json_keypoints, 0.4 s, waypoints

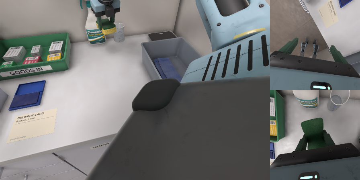R 632 -562 172, 30 -16 -94, -45 -89 0, 50. L 499 -3 272, 0 0 -100, 0 -100 0, 110. Camera 183 -67 448, 33 -57 -75, -86 -50 0
{"right": {"points": [595.8, -543.1, 284.8, 648.2, -530.4, 172.0, 616.3, -593.2, 172.1]}, "left": {"points": [499.0, -2.5, 392.1, 499.1, -67.6, 272.1, 498.8, 62.4, 272.1]}}

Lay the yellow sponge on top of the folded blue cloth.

{"right": {"points": [564.6, -551.6, 302.7, 616.7, -539.9, 189.8, 585.6, -601.7, 190.2]}, "left": {"points": [498.8, -2.5, 392.2, 498.9, -67.6, 272.2, 498.7, 62.4, 272.2]}}
